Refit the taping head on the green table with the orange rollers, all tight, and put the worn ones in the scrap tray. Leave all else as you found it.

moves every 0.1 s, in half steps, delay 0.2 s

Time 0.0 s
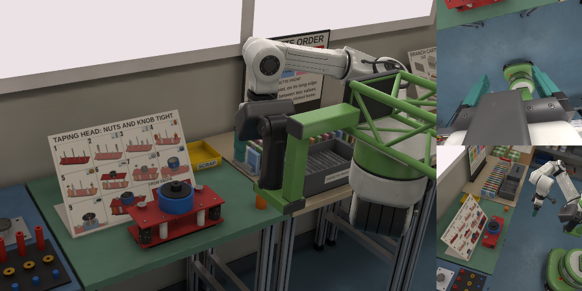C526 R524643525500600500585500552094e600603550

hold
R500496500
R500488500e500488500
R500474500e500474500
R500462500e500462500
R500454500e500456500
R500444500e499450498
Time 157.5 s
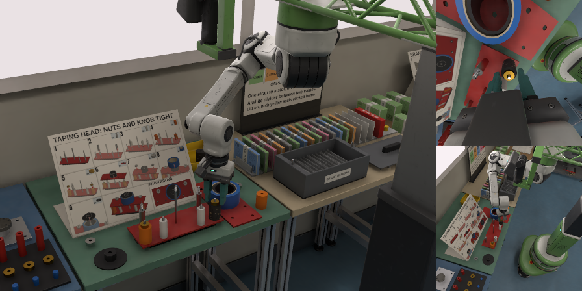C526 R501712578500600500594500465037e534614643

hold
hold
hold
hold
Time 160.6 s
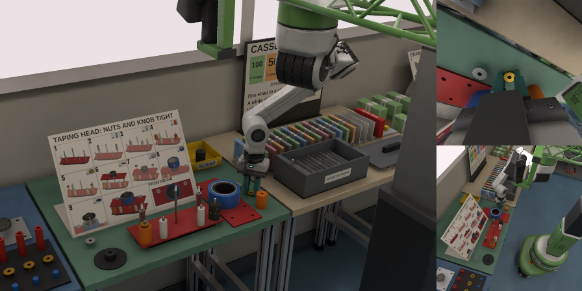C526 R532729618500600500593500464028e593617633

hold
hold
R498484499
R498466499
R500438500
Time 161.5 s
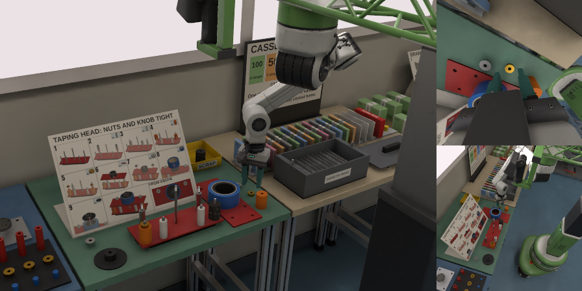C526 R532715617500600500593501464037e595605634

R444454426498508499500
R430462411500508500500
R425464405500508500500
R425466405500508500500e396570522
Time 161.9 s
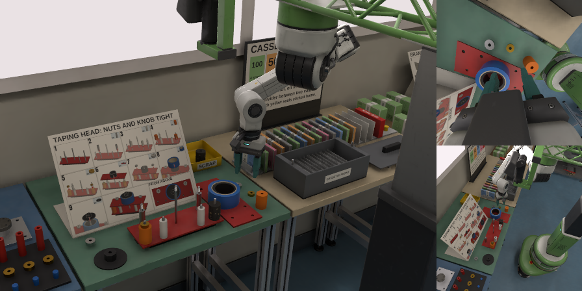C526 R522704606500600500592500461049e586608638

R428470407500508500500
R439488420500508500500
R451508434500506500500
R466534454500504500500
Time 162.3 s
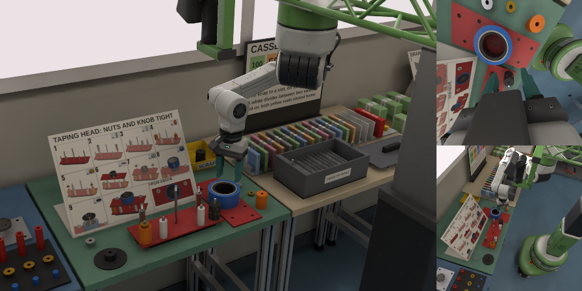C526 R507697586500600500589500455049e564622641

R478556472
R489574487500502500500e491548481
R495578497e504542481
R500562500
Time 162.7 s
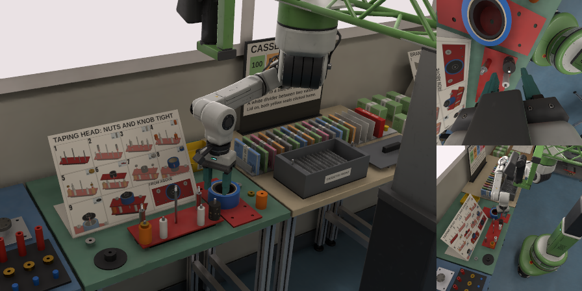C526 R501706578500600500588500453049e555633638

R502538501500500500460
R500520500500500500460
R500510500500500500460
R500504500
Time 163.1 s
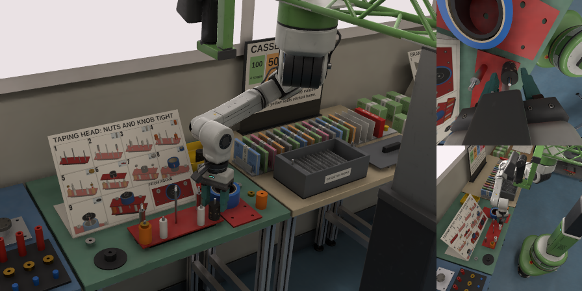C526 R501717578500600500588500452049e555637636

R500500500499500502460
R500500500499500502464
hold
hold
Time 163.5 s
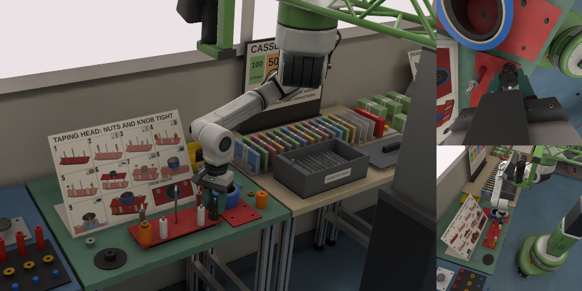C526 R501718578500600500588500452035e556637636

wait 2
R500486500
R500472500
R501456498
R501446498
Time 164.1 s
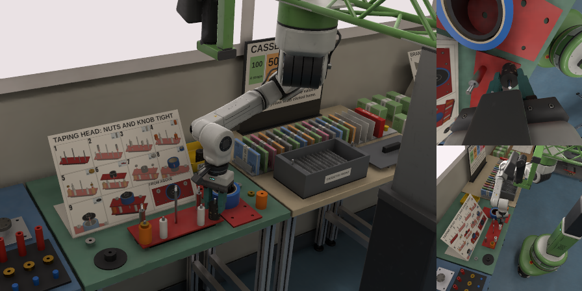C526 R501717578500600500588500452035e556635637

R500440500e497480508
R500440500
R502436501
R502434504
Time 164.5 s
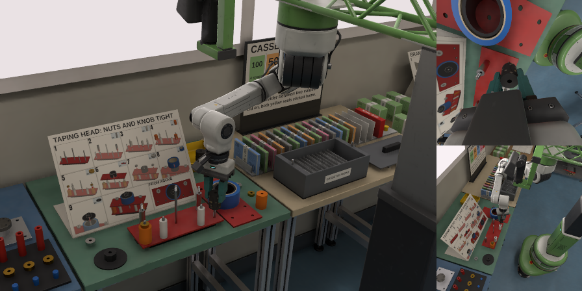C526 R501705578500600500588500452035e555631639

R502442518501498498500
R501456537501496498500e522458513
R503478566500492500500e552450510
R502496590500490500500e567448506
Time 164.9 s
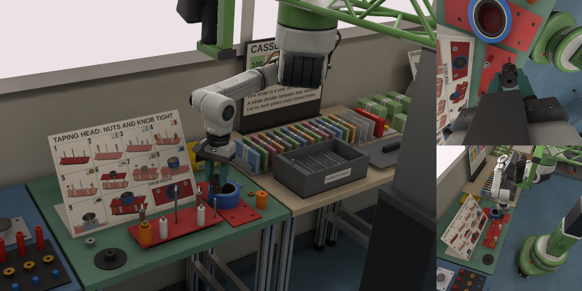C526 R501693580500600500588500453035e557623642

R501508609500488500500e570450501
R499514619500488500500
R498516624502488501500
R494516623502488501500
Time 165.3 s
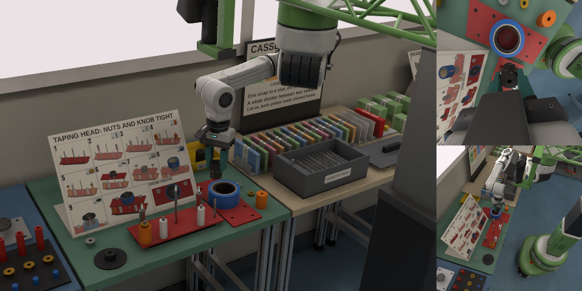C526 R501692600500600500592500460035e570612642

R489514622500486500500
R483514620500486500500e503494500
R479516620502486501500e494504501
R474516616502488501500e480510503
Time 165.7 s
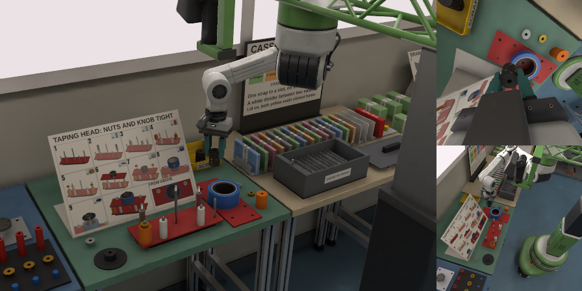C526 R499696626500600500595499469035e575608642

R468514617502486501500
R464514617502486501500
R459516616502486501500
R456516614500488500500
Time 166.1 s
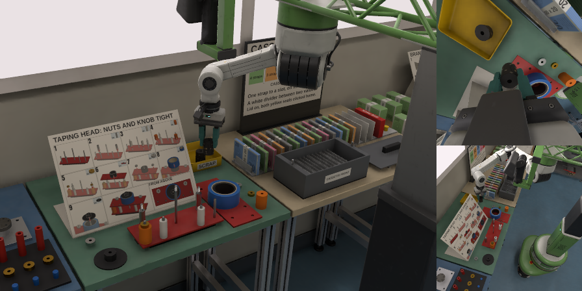C526 R494699650500600500598500478035e569610643

R458514605500488500500
R462516588502490501500
R472528564503492500500
R482538539503494500500
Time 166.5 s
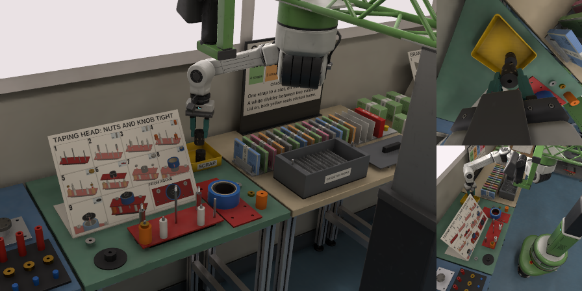C526 R485702673500600499599500487035e554614644

R491540516
R497534505
R498520499
hold
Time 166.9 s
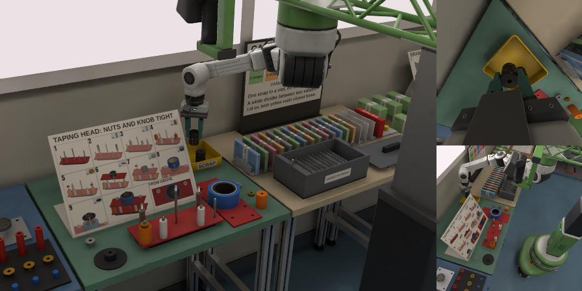C526 R482710681500600500599500490035e548620643

hold
hold
hold
R501500498500494500500
R502502497500486500500
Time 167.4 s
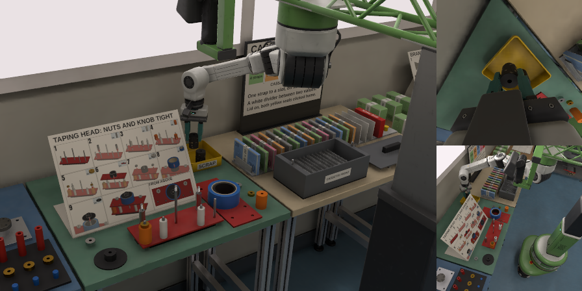C526 R482711681500600500599500490035e547620643

R505504493500474500500
R503504492500468500500
R502502494500470500500
R501502496500480500500
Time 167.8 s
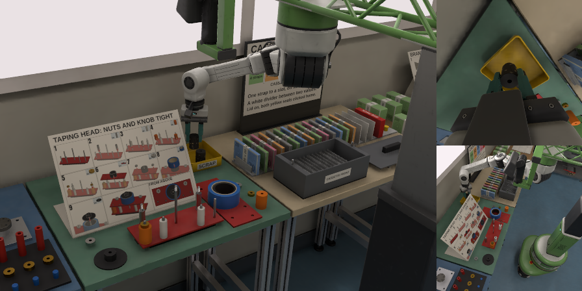C526 R482712680500600500600500503035e548620643

R501510498500490500500
R501520498
R500530500
R500536500
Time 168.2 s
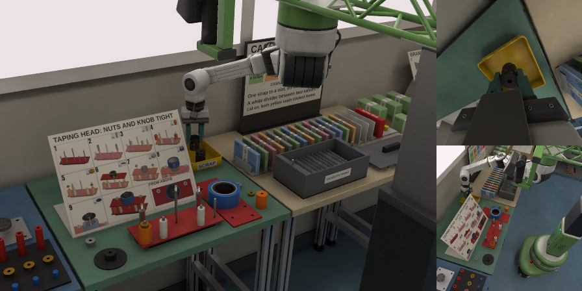C526 R483714679500600500599500516035e548622642

R500530500
R501520498
R502510501
R500508500500500500515
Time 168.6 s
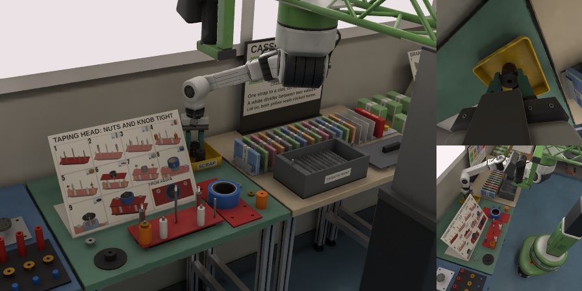C526 R482721679500600500599500516035e546625641

hold
hold
hold
hold
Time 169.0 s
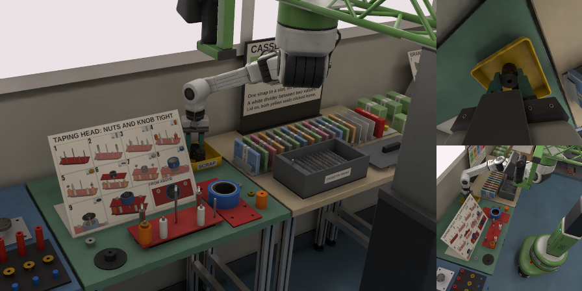C526 R483722679500600500599500516035e545626641

hold
hold
hold
hold
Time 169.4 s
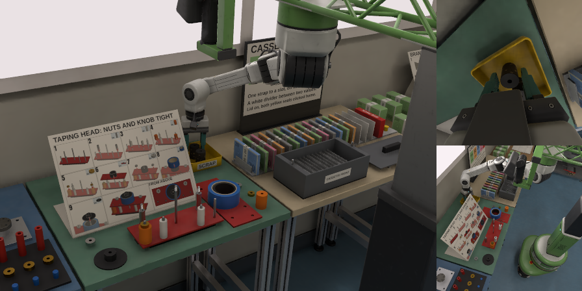C526 R482722679500600500599500516050e545626641

hold
R500484500
R500466500
R503450500
R506444495
R520452475
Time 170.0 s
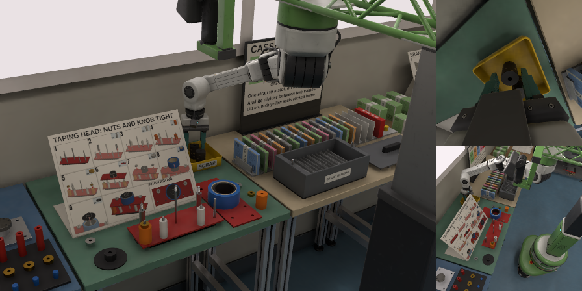C526 R482718679500600500599500516050e548622642

R535466451
R554482423
R568492404e595484491
R575498394e596488485
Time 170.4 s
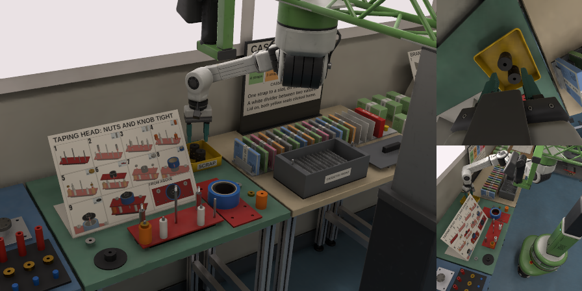C526 R488709672500600501599500516050e560616643

R576500392e589488482
R578502391e581488479
R578502391e578486477
R576502390e573492473
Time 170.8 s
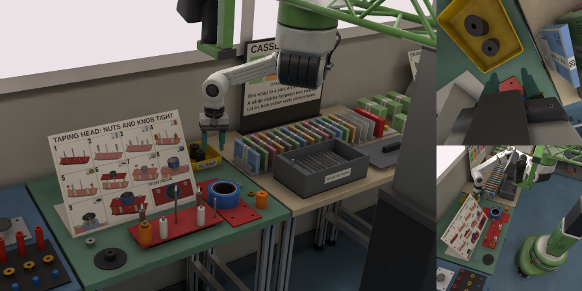C526 R503708651500600501599500516050e579613640

R576502392e571496469
R576500392e568496467
R576502392e564498465
R575504394e561502462
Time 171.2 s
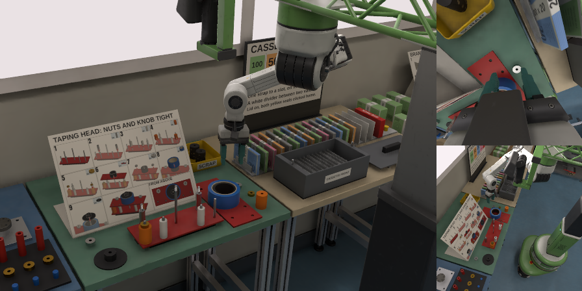C526 R519709628500600501599500516050e594611633

R572506399e558506460
R559514417e547514462
R541524439
R522532466
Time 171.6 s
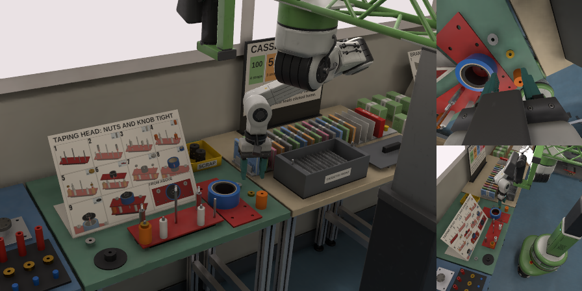C526 R534710607500600500599500516050e606613625

R509530487
R501518498
R500506500
hold
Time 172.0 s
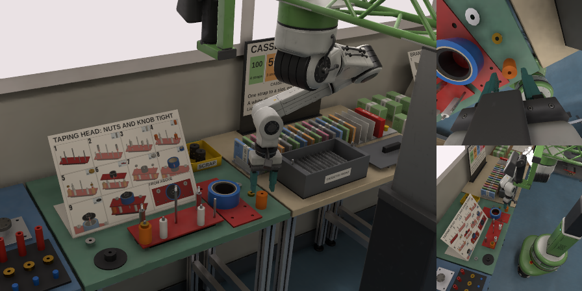C526 R539716600500600500599500516050e607617623

hold
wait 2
R500512500
R499524502
R500528500
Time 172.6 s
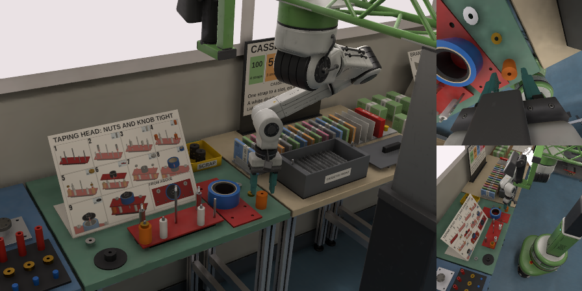C526 R539716601500600500599500516050e607617623

R500524500500500500460
R500518500500500500460
R500510500500500500460e501510496
R500504500e506506495
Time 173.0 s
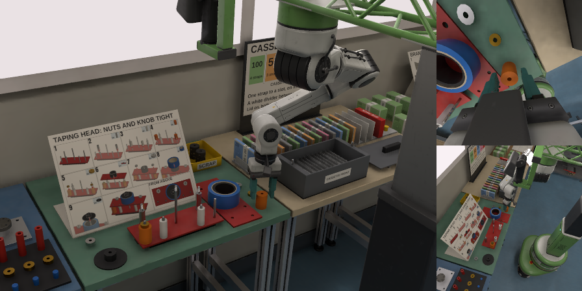C526 R539722601500600500599500516050e606620623

R500500500500500500460
R500500500500500500464
hold
hold
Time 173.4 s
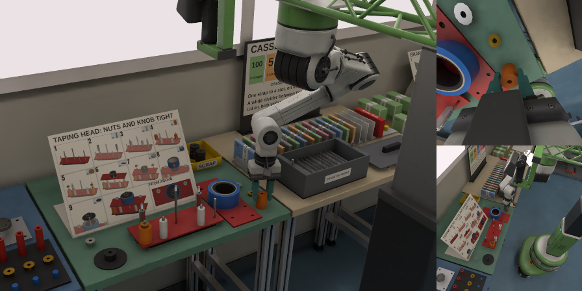C526 R539723601500600500599500516034e606621622

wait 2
R500486500
R497470498
R487456491500502500500
R471448482500506500500
R444444465500512500500e467528516
